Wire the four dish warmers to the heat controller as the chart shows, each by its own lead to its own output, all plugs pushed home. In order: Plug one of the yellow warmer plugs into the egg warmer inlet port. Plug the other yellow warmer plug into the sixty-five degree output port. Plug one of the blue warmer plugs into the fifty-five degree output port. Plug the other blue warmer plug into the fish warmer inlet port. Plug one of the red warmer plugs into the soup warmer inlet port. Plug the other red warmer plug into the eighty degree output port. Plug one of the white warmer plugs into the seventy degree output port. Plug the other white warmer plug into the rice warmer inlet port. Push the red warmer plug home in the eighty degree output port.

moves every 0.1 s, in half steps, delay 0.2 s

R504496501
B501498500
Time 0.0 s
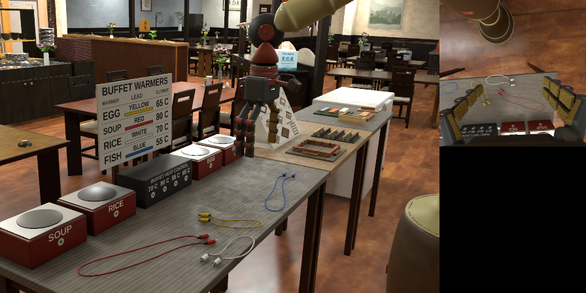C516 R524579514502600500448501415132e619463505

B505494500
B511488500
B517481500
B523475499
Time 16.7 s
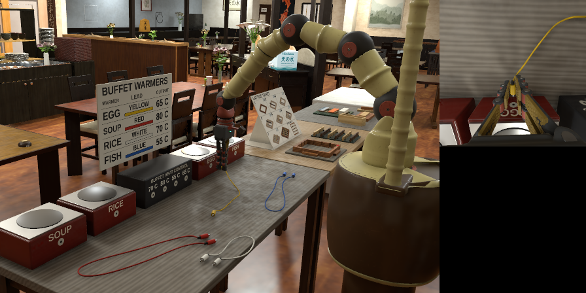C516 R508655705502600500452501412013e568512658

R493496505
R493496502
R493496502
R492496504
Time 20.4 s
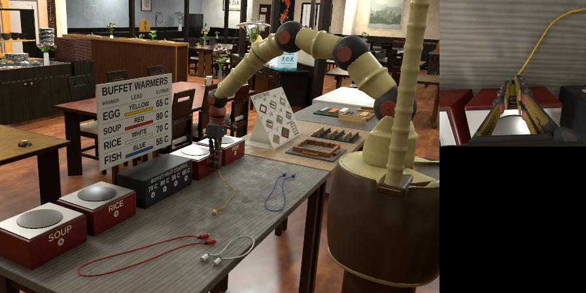C516 R500655709504600499451501413013e564518660

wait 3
R492488506
hold
R491488508
hold
hold
R493488505
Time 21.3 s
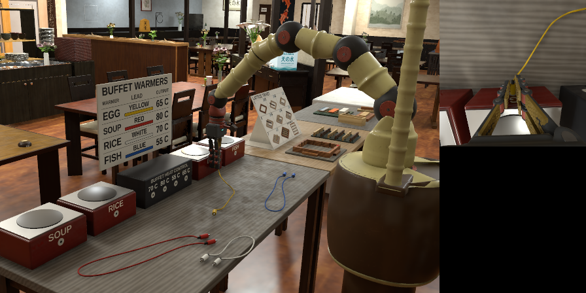C516 R500655709504600499451501413013e564518661

R495490506
R496490505
R497492503
R499492502
R502492501
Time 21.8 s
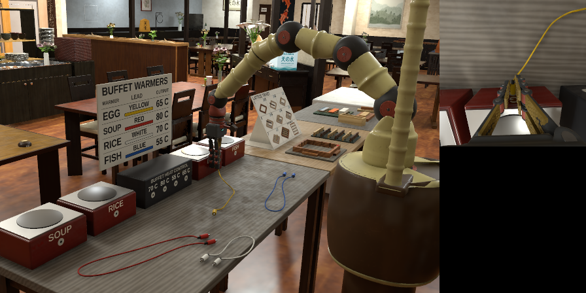C516 R500655709503600499451501413013e564518660

R502494501
hold
hold
R503494500
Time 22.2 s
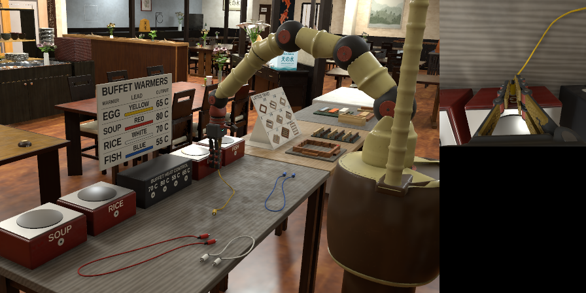C516 R500655709502600500451501413013e565517660

hold
R504496498
R505496497
hold
hold
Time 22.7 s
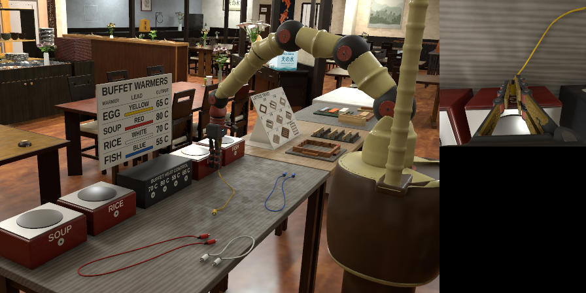C516 R500655709502600500451501413013e565517660

R505496497500500500514
hold
hold
hold
hold
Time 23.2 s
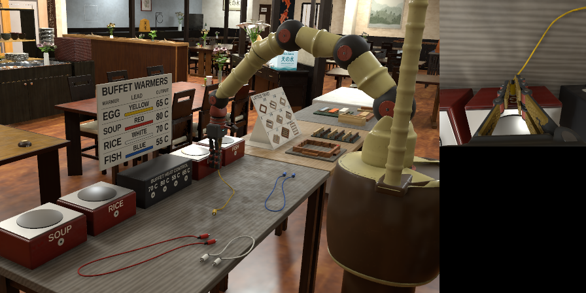C516 R500655709502600500451501413015e565516660

hold
hold
hold
hold
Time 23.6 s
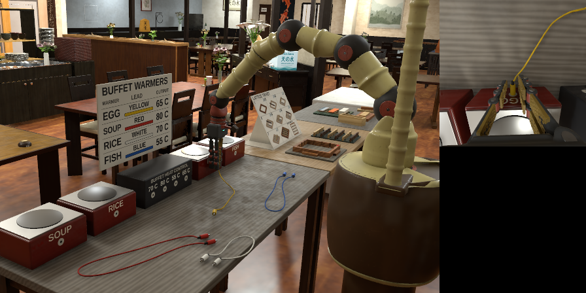C516 R501655709502600500451501413027e565516660

R504492498
R504486498
R507476498
R509466495
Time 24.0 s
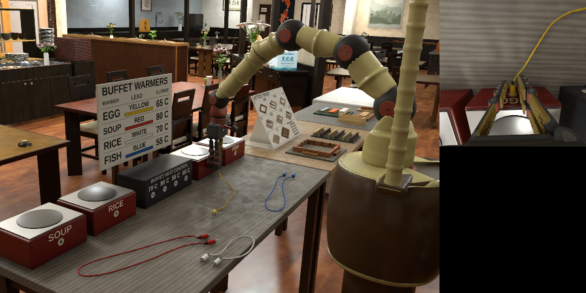C516 R501654708502600500451501413027e565516660

R516456493500498500500
R524450486500494500500
R532452477500484500500
R536462465500476500500
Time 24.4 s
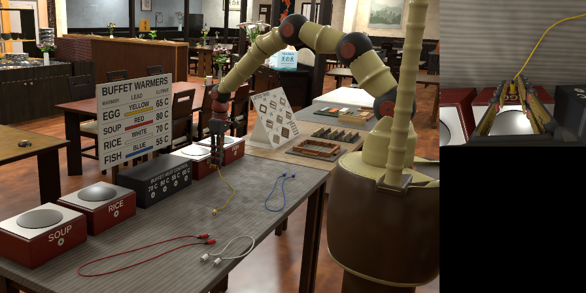C516 R503647707502600500453501412027e569509657

R531476453498468499500
R517486444498464499500
R507496441498462499500
R504500439500460500500
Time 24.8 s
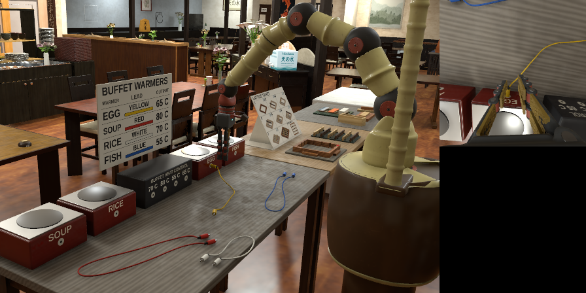C516 R509642698501600501472501404027e573501652

R500496440500460500500
R500494440500460500500
R498496439498462499500
R500500438498462499500
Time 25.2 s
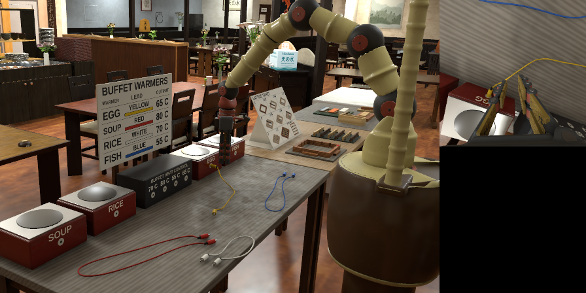C516 R509642686501600502499502400027e572498646

R497498438499462502500
R498500436499460502500
R495496437500460500500
R494496438500460500500
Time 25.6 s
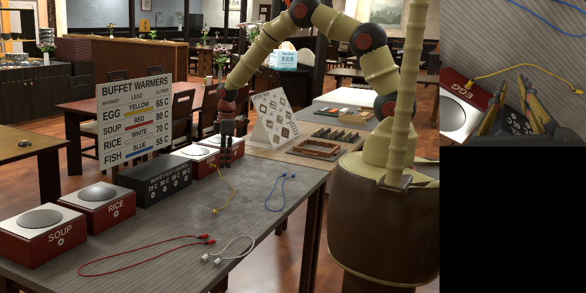C516 R508642674501600502526501403027e572495639

R491496438500462500500
R494498438497462500500
R495498437497460500500
R497498438499460502500
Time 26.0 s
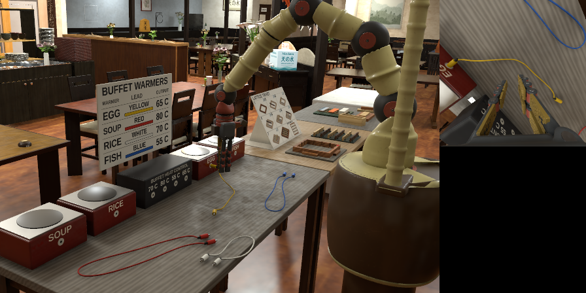C516 R507642661501600502551501414027e570494633

R496500435500460500500
R498502436500462500500
R495500437500462500500
R492498437499460502500
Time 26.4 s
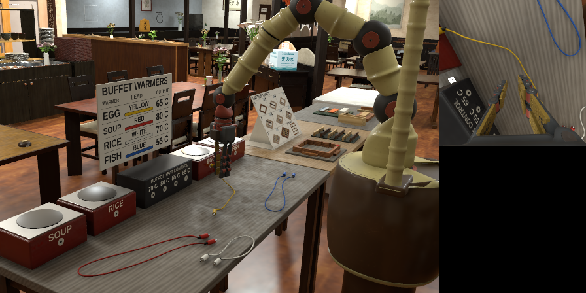C516 R505643648500600502573501431027e569493626

R492500437499460502500
R495504437498460499500
R495510437498462499500
R494514438499462502500
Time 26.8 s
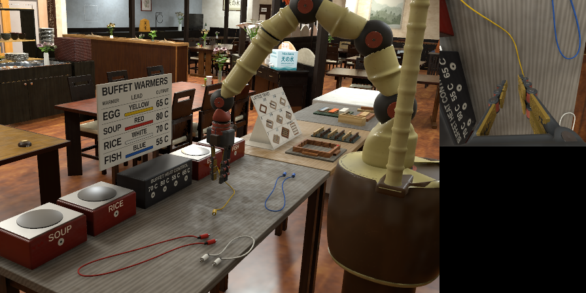C516 R504644635500600502589501454027e568492619

R495520439499464502500
R497520443499466502500
R497522453500470500500
R498520462499474502500
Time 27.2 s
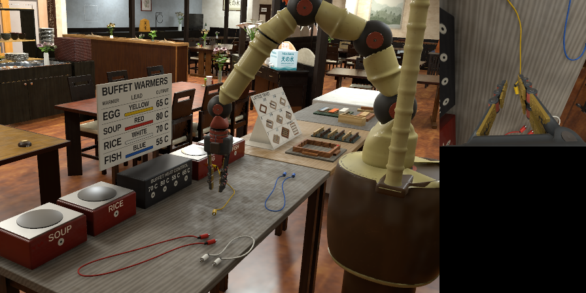C516 R502648623499600502597501478027e565495613

R499522473499482502500
R500522482499488502500
R500518490500494500500
R501510493
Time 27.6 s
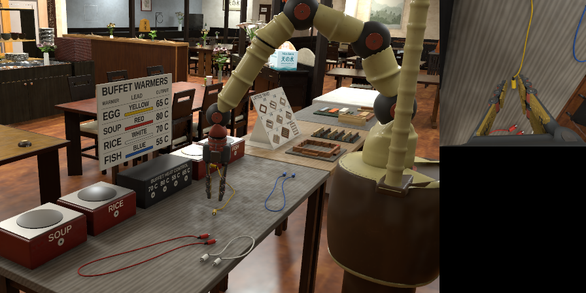C516 R502653617499600502600501491027e562498610

hold
R503500500
hold
hold
